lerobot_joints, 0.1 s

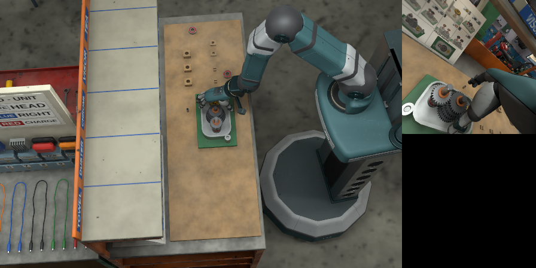R joints 22 40 133 -30 0, 473 -148 132, 0 0 -100, 93 -37 0, 96, tips 16 -12 123, 23 103 125, 6 105 125. Torso joints 830. Camera 603 628 1827, -3 -37 -93, -98 19 -4
{"j1.pos": 21.7, "j2.pos": 40.1, "j3.pos": 133.3, "j4.pos": -30.3, "j5.pos": -0.2, "grip.pos": 100, "thumb_x.pos": 15.6, "thumb_y.pos": -12.0, "thumb_z.pos": 123.1, "index_x.pos": 23.3, "index_y.pos": 103.2, "index_z.pos": 125.1, "middle_x.pos": 6.2, "middle_y.pos": 105.5, "middle_z.pos": 125.4, "t1.pos": 830.0}

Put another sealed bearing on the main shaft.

{"j1.pos": 22.9, "j2.pos": 36.7, "j3.pos": 134.4, "j4.pos": -28.0, "j5.pos": -0.1, "grip.pos": 83, "thumb_x.pos": 14.6, "thumb_y.pos": 0.9, "thumb_z.pos": 124.2, "index_x.pos": 24.3, "index_y.pos": 92.5, "index_z.pos": 125.0, "middle_x.pos": 6.2, "middle_y.pos": 93.5, "middle_z.pos": 125.4, "t1.pos": 829.9}
